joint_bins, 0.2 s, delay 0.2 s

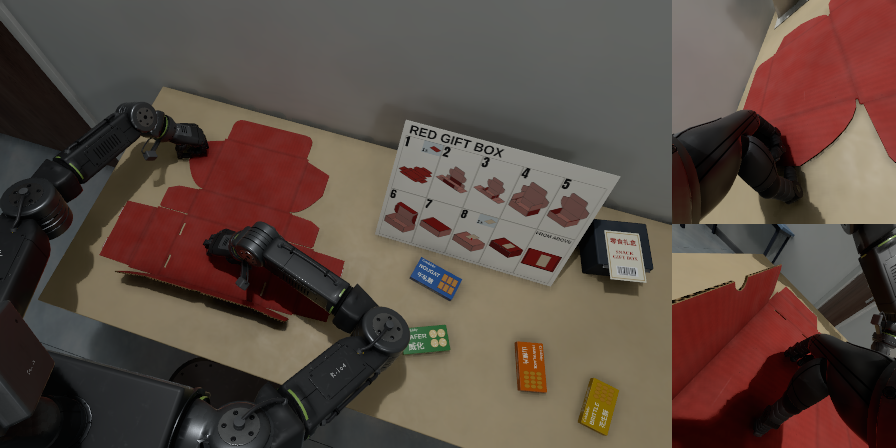R joints 55 38 -74 113 71 -56 -15, 413 -9 12, 1 3 -100, 13 99 3, 81, tips 13 -11 103, 17 89 104, 4 90 105, -10 90 102, -24 88 86. L joints 75 22 -88 37 113 -55 -57, 669 169 -4, -3 5 -100, -49 87 6, 4, tips 13 -15 90, 16 -27 66, 5 -37 62, -8 -34 55, -18 -33 50. Torso joints 640. Base. Camera 140 -334 1027, 38 9 -92, 24 -97 0

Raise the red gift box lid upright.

128 128 128 128 128 128 128 255 128 128 128 128 128 128 128 128 128 128 128 128 128 128 128 128 128 128 128 128 128 129 13 128 128 128 128 128 128 128 128 128 128 128 128 128 128 128 128 128 128 128
